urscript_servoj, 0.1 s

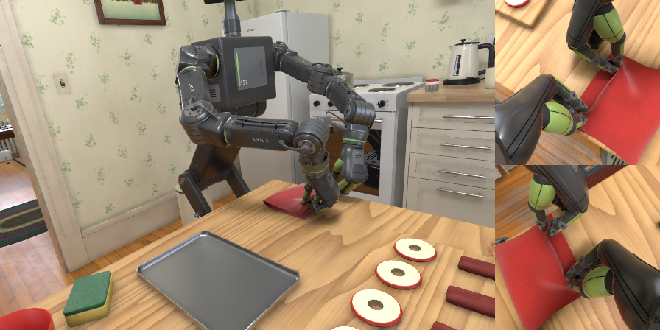R joints 54 35 -54 59 80 -87 -7, 489 -250 28, -66 5 -75, 67 51 -55, 0, tips 15 38 125, 25 49 125, 6 49 127, -10 43 56, -22 42 51. L joints 71 -16 -92 26 95 -64 11, 498 -140 25, -56 1 -83, -69 54 48, 0, tips 17 -38 124, 25 -50 125, 5 -45 124, -10 -43 56, -22 -42 51. Torso joints 401. Camera 895 -858 383, -68 67 -31, 72 68 -10
servoj([0.9417, 0.6108, -0.9422, 1.0381, 1.3938, -1.5243, -0.1268]) # right
rq_move(255) # right
set_thumb([0.015, 0.038, 0.125]) # right
set_index([0.025, 0.049, 0.125]) # right
set_middle([0.006, 0.049, 0.127]) # right
set_ring([-0.010, 0.043, 0.056]) # right
set_little([-0.022, 0.042, 0.051]) # right
servoj([1.2425, -0.2808, -1.6082, 0.4588, 1.6595, -1.1195, 0.1929]) # left
rq_move(255) # left
set_thumb([0.017, -0.038, 0.124]) # left
set_index([0.025, -0.050, 0.125]) # left
set_middle([0.005, -0.045, 0.124]) # left
set_ring([-0.010, -0.043, 0.056]) # left
set_little([-0.022, -0.042, 0.051]) # left
set_torso([0.401])

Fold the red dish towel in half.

set_thumb([0.017, 0.056, 0.119]) # right
set_index([0.022, 0.041, 0.123]) # right
set_middle([0.005, 0.039, 0.122]) # right
set_little([-0.021, 0.041, 0.051]) # right
servoj([1.2431, -0.2775, -1.6090, 0.4647, 1.6587, -1.1191, 0.1956]) # left
set_thumb([0.016, -0.052, 0.120]) # left
set_index([0.022, -0.041, 0.123]) # left
set_middle([0.005, -0.040, 0.121]) # left
set_ring([-0.010, -0.044, 0.056]) # left
set_little([-0.021, -0.041, 0.051]) # left
